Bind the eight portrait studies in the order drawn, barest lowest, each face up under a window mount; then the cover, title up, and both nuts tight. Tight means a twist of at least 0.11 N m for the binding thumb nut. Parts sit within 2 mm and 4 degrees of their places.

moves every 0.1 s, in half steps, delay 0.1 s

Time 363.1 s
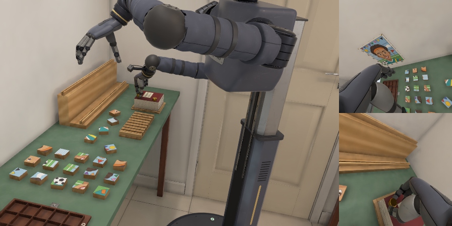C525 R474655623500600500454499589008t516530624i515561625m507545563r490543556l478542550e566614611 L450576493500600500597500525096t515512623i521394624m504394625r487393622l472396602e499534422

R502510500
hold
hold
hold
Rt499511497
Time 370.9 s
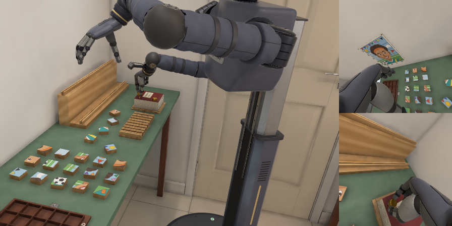C525 R474653623500600500454500589009t515530624i516561625m506545562r490542556l478542551e566614612 L450576493500600500597500525096t515512623i521394624m504394625r487393622l472396602e499534422

R502514500502502500500
R500510500
R500508500
R500506500
R500506500
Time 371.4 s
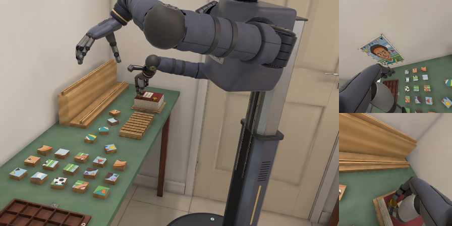C525 R475656623500600500455500589009t515530624i516561625m506545562r490542556l478542551e567614611 L450576493500600500597500525096t515512623i521394624m504394625r487393622l472396602e499534422

R500504500
hold
R500504500
hold
hold
R500502500
R500500500
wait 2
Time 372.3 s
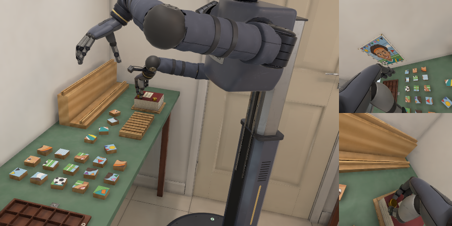C525 R475656623500600500455500589009t515529624i516561625m506545562r490542556l478542551e567614610 L450576493500600500597500525096t515512623i521394624m504394625r487393622l472396602e499534422

Rt501506498i501494498m500500501
Rt500499500i500502500m500500502r500499501l500500501
Rt499495500i500505500r500499502l500499502
Rt496496500i503504500m500500502r500499503
Rt491499500i509500500m500499502l501499502
Rt487504500i512495500m500499502r500500502l501500502
Rt488507500i511493500m500500502
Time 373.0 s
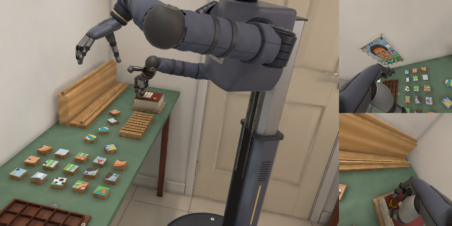C525 R475656623500600500455500589013t506526624i525563625m506544566r490541559l478541554e567614610 L450576493500600500597500525096t515512623i521394624m504394625r487393622l472396602e499534422

Rt495508500i505493500m500500502r500500501
Rt502508500i499493499r500500501l500500501
Rt507509499i495492498
Rt508506500m500500501r500500501
Ri496495499
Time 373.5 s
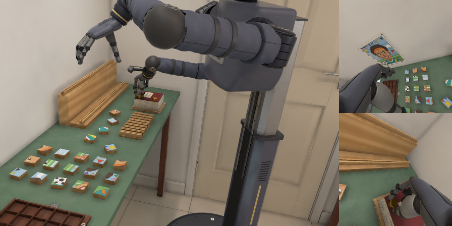C525 R475656623500600500455500589001t503534625i527555625m506544568r490541561l478541555e567614610 L450576493500600500597500525096t515512623i521394624m504394625r487393622l472396602e499534422

Rt507504499i496496498l501500501
Rt508504499i495496498
Rt509504499i495496498
Rt510505499i495496498
Rt511506498i495495497
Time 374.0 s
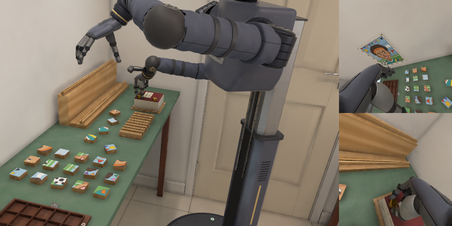C525 R475656623500600500455500589006t507531625i522559626m506545568r490541561l479541556e567614610 L450576493500600500597500525096t515512623i521394624m504394625r487393622l472396602e499534422

Rt510507498i495494498
Rt509508498r500500501
Rt505501500i497500500
Rt504498499i499502499m500500501
Rt502496499i499504499
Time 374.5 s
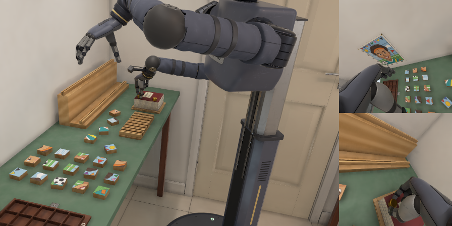C525 R475656623500600500455500589011t516528625i516562626m507545569r490541562l479541556e567614610 L450576493500600500597500525096t515512623i521394624m504394625r487393622l472396602e499534422

Rt499497499i501503499
Rt493499500i506502500
Rt487503500i511498500
Rt486507500i513494500
Rt491508500i509493500
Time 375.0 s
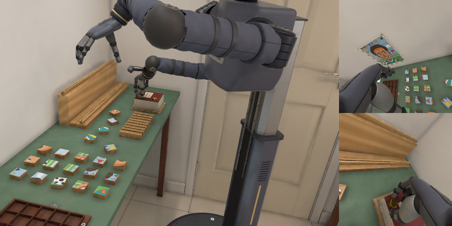C525 R475656623500600500455500589011t504528624i527562625m506545569r490541562l479541556e567614610 L450576493500600500597500525096t515512623i521394624m504394625r487393622l472396602e499534422

Rt499508500i502492500
Rt505508500i496491499
Rt507508499i494491498
Rt507505500i495495498
Rt507505500
